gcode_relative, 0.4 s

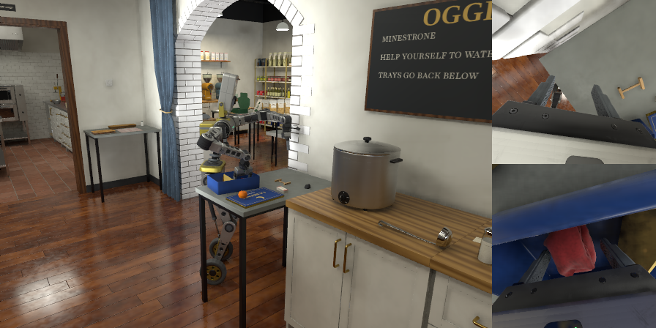R 214 -332 24, -14 22 -97, -83 -55 0, 95. L 520 52 193, 9 0 -100, 1 -100 0, 70. Base. Camera 469 -2540 743, -10 96 -25, 99 10 0

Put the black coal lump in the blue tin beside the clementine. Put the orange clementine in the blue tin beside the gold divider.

T1 G91 G1 X0.5 Y0.0 Z67.8
